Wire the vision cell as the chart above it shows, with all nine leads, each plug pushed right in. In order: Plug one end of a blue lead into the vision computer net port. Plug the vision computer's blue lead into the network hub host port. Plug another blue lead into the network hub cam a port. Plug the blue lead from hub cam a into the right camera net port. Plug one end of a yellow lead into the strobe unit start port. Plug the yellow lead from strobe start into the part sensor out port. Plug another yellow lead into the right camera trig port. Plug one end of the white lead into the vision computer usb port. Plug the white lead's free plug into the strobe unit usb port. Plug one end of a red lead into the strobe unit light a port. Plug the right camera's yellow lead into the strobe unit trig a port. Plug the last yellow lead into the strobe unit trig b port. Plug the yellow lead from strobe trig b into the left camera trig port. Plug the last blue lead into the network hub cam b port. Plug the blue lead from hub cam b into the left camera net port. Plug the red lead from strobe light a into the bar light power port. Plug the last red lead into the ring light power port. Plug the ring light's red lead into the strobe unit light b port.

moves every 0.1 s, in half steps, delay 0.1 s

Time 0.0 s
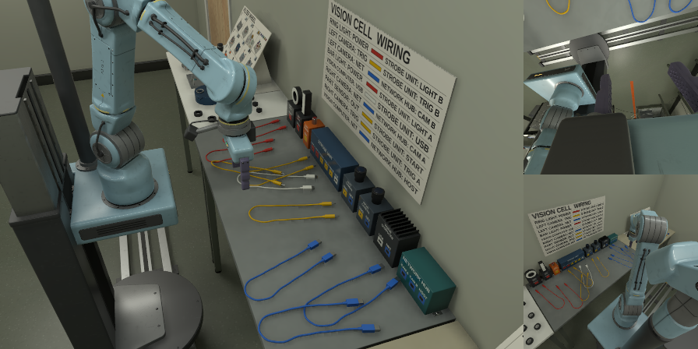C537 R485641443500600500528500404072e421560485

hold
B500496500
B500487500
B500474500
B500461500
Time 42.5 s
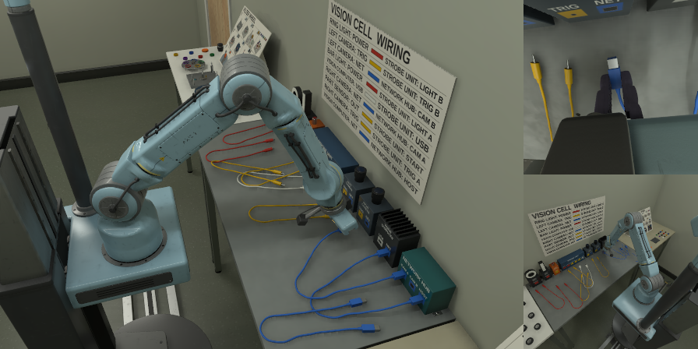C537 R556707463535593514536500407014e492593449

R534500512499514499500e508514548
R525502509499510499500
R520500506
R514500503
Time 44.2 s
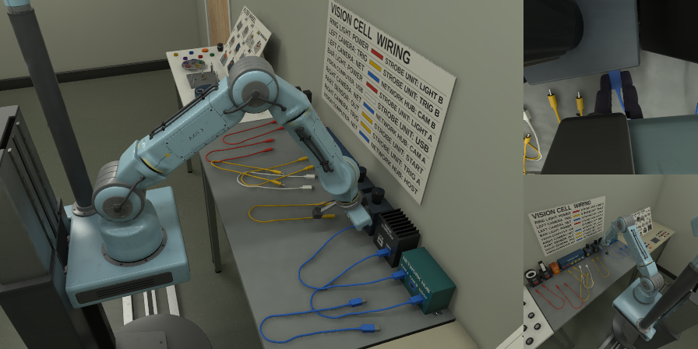C537 R565707465536593511529500404014e495597457

R510498501
R510500501
R510500501
R511500503
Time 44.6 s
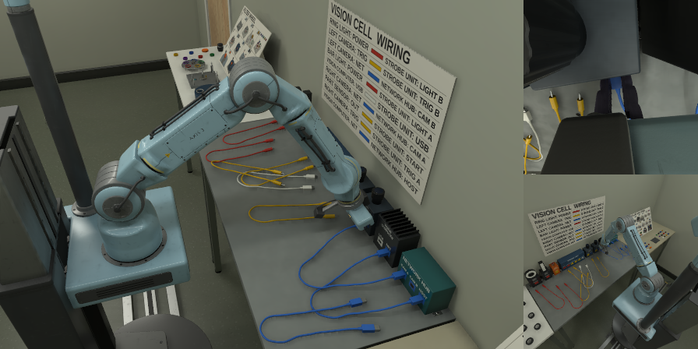C537 R566707466536593511529500404014e495598457

R514500503
R516500504
R516500504
R511500503
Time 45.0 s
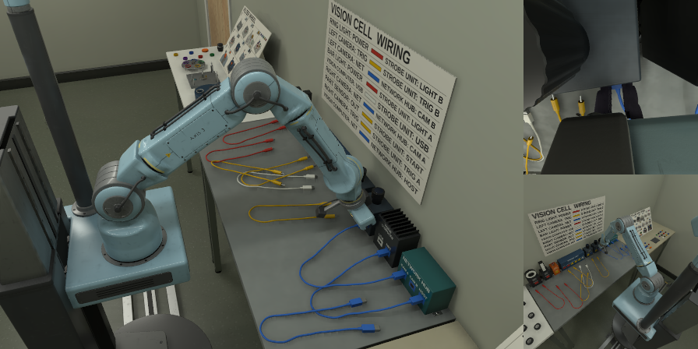C537 R568707466536593511529500404014e496599458

R513500501
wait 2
R510502501
R506502500
R503502500
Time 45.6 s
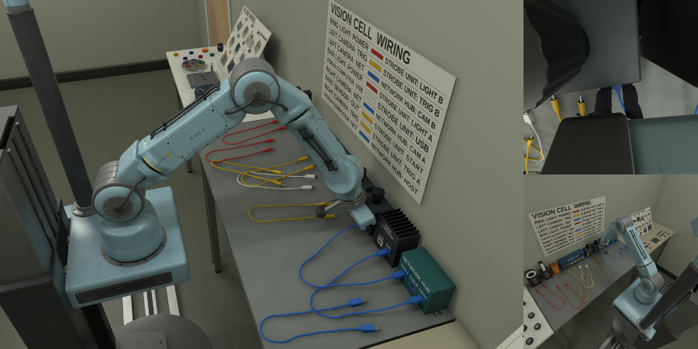C537 R568707466536593511529500404014e496599458

R499500499
hold
hold
R500500500500500500515
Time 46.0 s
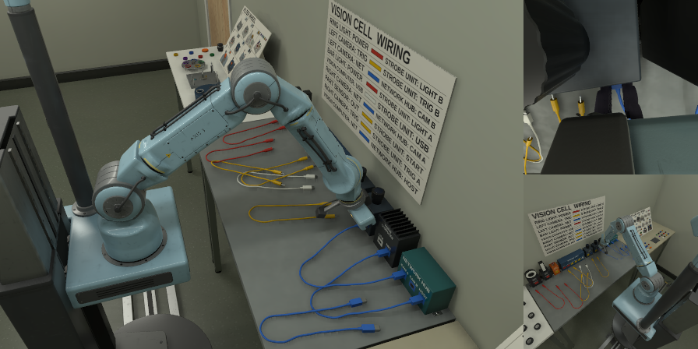C537 R568707466537592511529500404014e496598458

R500500500500500500507
hold
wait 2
R500498500
R499492499
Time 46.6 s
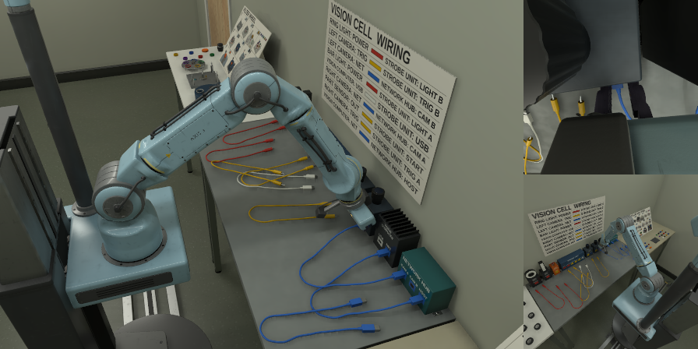C537 R567707466536592511529500404021e496598457

R494484500
R490478501
R484474510
R480474523
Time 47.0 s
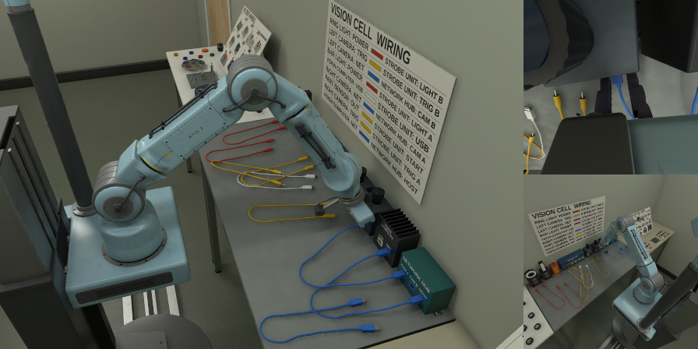C537 R566704466537592511529500404021e494596458

R473482538
R469488551
R466494559
R466496568
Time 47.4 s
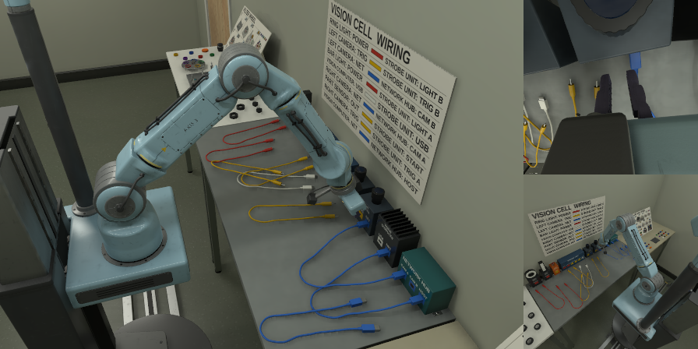C537 R561700474537592511529500404021e489591463

R468500573500496503500
R470506578497492506500
R471508582497490506500
R473508583499490504500e477512565
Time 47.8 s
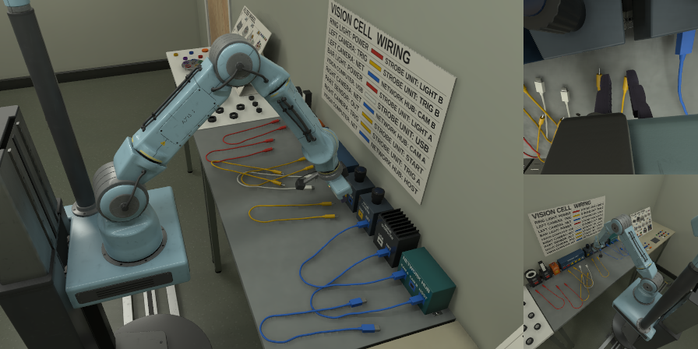C537 R554700489535593512532500405021e484590475

R475504578499490504500
R473504580499490504500
R471506582499492504500
R471506582497492506500
